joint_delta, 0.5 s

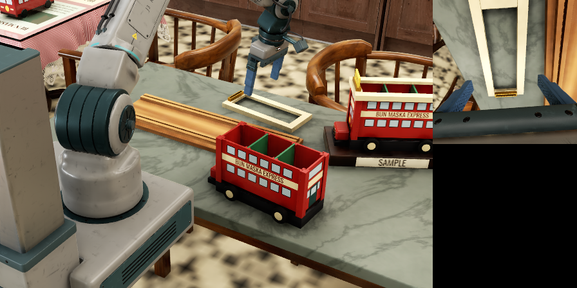R joints -15 51 -33 81 41 61 66, 665 -19 83, 1 17 -99, -99 12 1, 110. Torso joints 505. Base. Camera -647 -651 774, 74 43 -52, 51 -86 1

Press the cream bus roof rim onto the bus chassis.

R502515506503511479506500 B500500500
